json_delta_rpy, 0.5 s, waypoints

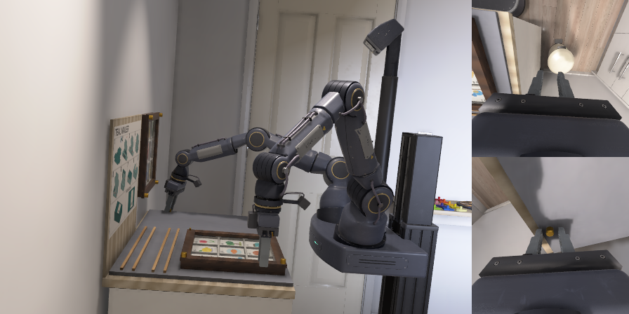R 717 -349 868, 24 -6 -97, 25 97 1, 31. L 399 505 959, 0 0 -100, -1 100 0, 28. Base. Camera 521 1636 1332, -3 -99 -11, -100 2 8

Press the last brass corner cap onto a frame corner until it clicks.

{"right": {"position": {"x": -0.8, "y": 1.3, "z": 0.1}, "rotation": {"roll": -0.4, "pitch": 0.2, "yaw": 0.0}, "grip": 0.00}, "left": {"position": {"x": 0.7, "y": 0.2, "z": -0.5}}, "base": {"forward": -0.2, "left": 0.0, "turn_left": 0.0}}
